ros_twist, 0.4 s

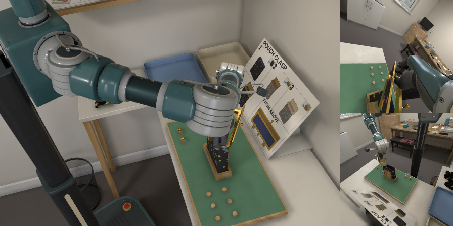R 385 -352 246, -9 -10 -99, -86 -50 13, 0, tips 14 41 123, 23 53 125, 5 54 125, -10 43 56, -22 42 51. Base. Camera -58 -823 1066, 34 61 -72, 82 -57 -9

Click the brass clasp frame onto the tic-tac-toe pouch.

twist: {linear: {x: 0.008, y: 0.013, z: -0.010}, angular: {x: -0.08, y: 0.13, z: 0.63}}
gripper: {position: 0.000}
thumb: {thumb_x: 0.000, thumb_y: 0.000, thumb_z: 0.000}
index: {index_x: 0.000, index_y: 0.000, index_z: 0.000}
middle: {middle_x: 0.000, middle_y: 0.000, middle_z: 0.000}
ring: {ring_x: 0.000, ring_y: 0.000, ring_z: 0.000}
little: {little_x: 0.000, little_y: 0.000, little_z: 0.000}
cmd_vel: {linear: {x: 0.000, y: 0.000}, angular: {z: 0.000}}
